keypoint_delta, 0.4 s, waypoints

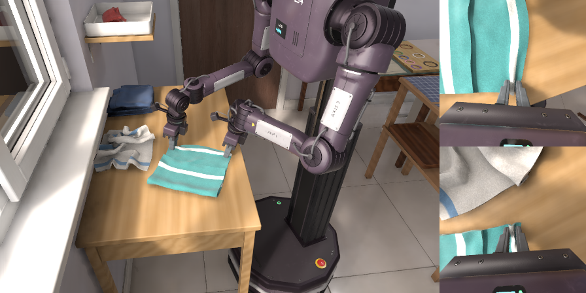R -176 800 981, -16 99 5, 31 0 95, 12. L 32 800 934, -23 97 8, 31 0 95, 12. Base. Camera 1577, 0 64 77, 100 0 0

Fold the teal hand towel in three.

R500502494502500510498500498 L498504494498500494502500506 B500500500
